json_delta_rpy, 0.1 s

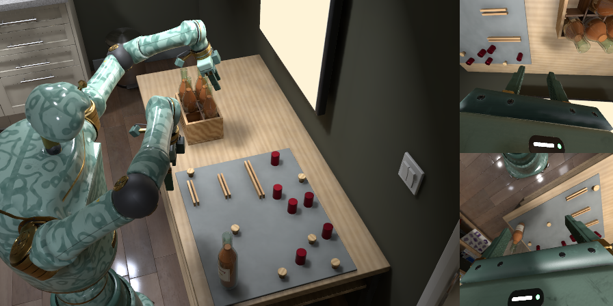R 346 45 1181, 0 0 -100, 0 100 0, 110. L 475 494 1154, 34 1 -94, -1 100 0, 46. Base. Camera 499 -907 2161, 1 72 -69, 100 -2 -1

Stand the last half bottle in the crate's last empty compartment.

{"left": {"position": {"x": 6.9, "y": -23.0, "z": 2.6}, "rotation": {"roll": 0.1, "pitch": 0.0, "yaw": -3.3}}}
